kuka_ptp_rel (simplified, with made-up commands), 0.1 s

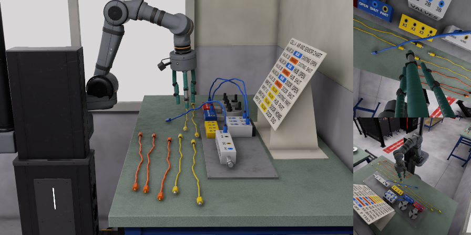R joints 67 30 8 103 -15 80 -96, 119 -465 1001, 12 -6 -99, -45 -90 0, 52. Torso joints 684. Base. Camera -1540 -414 1444, 96 -1 -29, -1 -100 -1

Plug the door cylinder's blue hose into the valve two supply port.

PTP_REL {A1 -0.48, A2 -0.67, A3 1.53, A4 -1.71, A5 0.04, A6 3.30, A7 2.39}
